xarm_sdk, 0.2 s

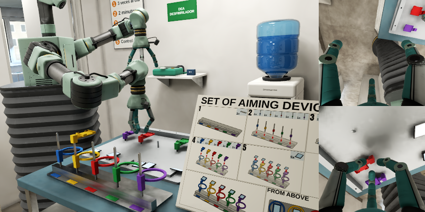R 421 -260 73, -2 -2 -100, -98 18 2, 29, tips 0 -23 147, 19 11 146, -20 12 146. L 449 64 307, 0 0 -100, 0 -100 0, 142, tips 0 82 147, 71 -41 147, -71 -41 147. Base. Camera 455 -1375 407, 4 98 -21, 100 -6 -6
right.set_servo_cartesian([420.5, -259.7, 72.9, 178.9, -1.3, -100.5])
right.set_gripper_position(175)
right.move_thumb(0.0, -23.0, 146.6)
right.move_index(19.0, 10.9, 146.2)
right.move_middle(-20.0, 11.6, 146.0)
left.set_servo_cartesian([448.7, 64.0, 306.9, -179.9, 0.1, 0.0])
left.set_gripper_position(850)
left.move_thumb(0.0, 82.0, 146.6)
left.move_index(71.1, -41.0, 146.5)
left.move_middle(-71.1, -41.0, 146.5)
base.move(0.0, 0.0, 0.0)

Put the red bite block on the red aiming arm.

right.set_servo_cartesian([421.2, -258.7, 50.4, 178.9, -1.7, -100.5])
right.set_gripper_position(143)
right.move_thumb(0.0, -21.0, 146.6)
right.move_index(18.0, 10.9, 146.2)
right.move_middle(-19.0, 11.6, 146.0)
left.set_servo_cartesian([448.5, 63.9, 307.0, -179.9, 0.1, 0.0])
